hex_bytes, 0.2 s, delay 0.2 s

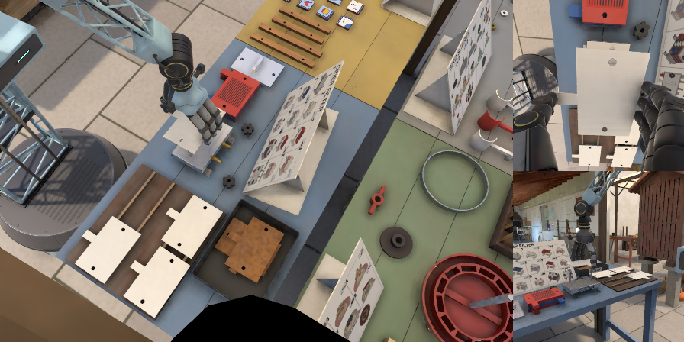R -168 1049 640, 0 100 -1, 86 -1 -51, 142, tips 0 -84 176, 30 81 178, 0 81 178, -30 80 178. Base. Camera 1222, 3 91 41, 100 -3 0

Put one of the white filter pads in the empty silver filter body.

8108058478008008002B1800800800800800800800800800800800800800800800
